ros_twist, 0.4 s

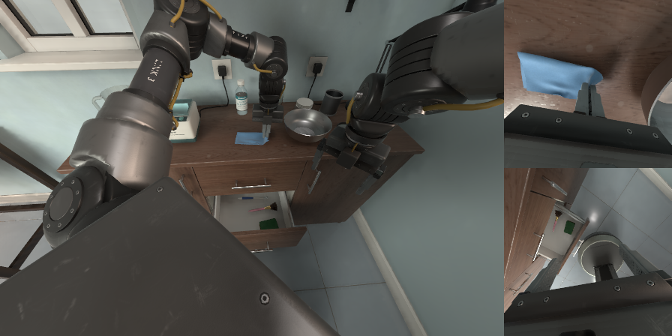R 453 58 919, 0 0 -100, 0 -100 0, 110. L 567 369 827, -1 1 -100, 59 -81 -1, 2. Camera 109 51 1263, 49 42 -76, 65 -76 0

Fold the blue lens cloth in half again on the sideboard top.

right_twist: {linear: {x: 0.000, y: -0.001, z: 0.000}, angular: {x: 0.00, y: 0.00, z: 0.00}}
right_gripper: {position: 0.110}
left_twist: {linear: {x: -0.003, y: 0.004, z: 0.009}, angular: {x: -0.01, y: -0.02, z: 0.00}}
left_gripper: {position: 0.001}
